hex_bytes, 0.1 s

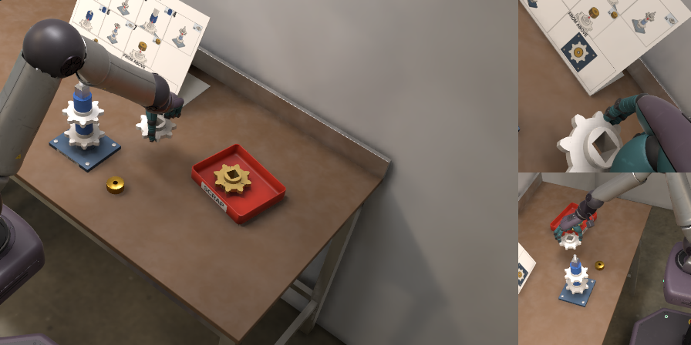R -77 1191 1237, 0 100 0, 21 0 98, 75, tips 15 3 124, 23 90 126, 7 96 125, -10 42 56, -22 41 51. Camera 1320, 11 73 68, 99 -15 0

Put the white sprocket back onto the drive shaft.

8457FC743800800800612800800800800800800800800800800800800800800800
